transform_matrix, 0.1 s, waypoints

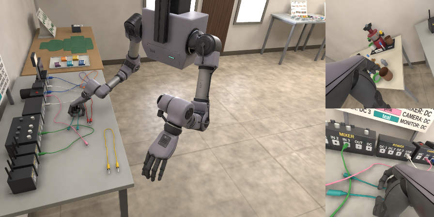R 368 -419 15, 25 24 -94, 58 -81 -6, 6, tips 16 32 109, 22 61 110, 5 44 74, -11 40 66, -27 37 60. L 522 321 262, 0 0 -100, -100 0 0, 96, tips 15 12 123, 26 -106 124, 5 -106 125, -16 -106 122, -40 -102 103. Base. Camera 976 642 897, -68 -46 -57, -60 80 6
right matrix: 0.776 0.577 0.253 0.368 0.526 -0.815 0.245 -0.419 0.347 -0.057 -0.936 0.015; gripper: 0.006; thumb: 0.016 0.032 0.109; index: 0.022 0.061 0.110; middle: 0.005 0.044 0.074; ring: -0.011 0.040 0.066; little: -0.027 0.037 0.060
left matrix: 0.000 -1.000 0.000 0.522 -1.000 0.000 0.000 0.321 0.000 0.000 -1.000 0.262; gripper: 0.096; thumb: 0.015 0.012 0.123; index: 0.026 -0.106 0.124; middle: 0.005 -0.106 0.125; ring: -0.016 -0.106 0.122; little: -0.040 -0.102 0.103
base: 0.000 0.000 0.000

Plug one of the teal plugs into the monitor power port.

right matrix: 0.772 0.582 0.255 0.368 0.530 -0.811 0.246 -0.418 0.350 -0.055 -0.935 0.007; thumb: 0.016 0.031 0.108; middle: 0.005 0.043 0.075; ring: -0.011 0.041 0.066
left matrix: 0.001 -1.000 0.000 0.522 -1.000 -0.001 0.000 0.322 0.000 0.000 -1.000 0.262; index: 0.026 -0.105 0.124
